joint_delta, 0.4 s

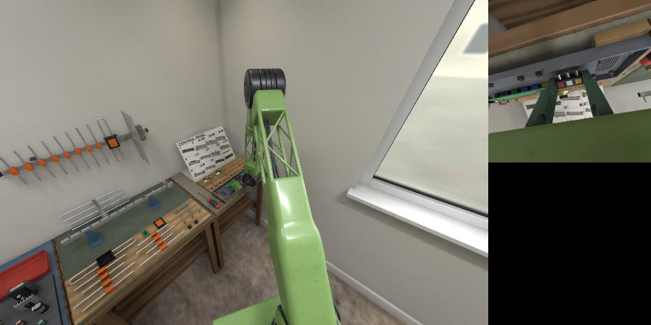R joints 7 45 129 135 37 6, 806 18 22, 55 37 -75, -55 83 0, 43. Torso joints 615. Base. Camera 25 170 760, 79 -23 -56, -28 -96 0

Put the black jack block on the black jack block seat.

R490479458379359637490
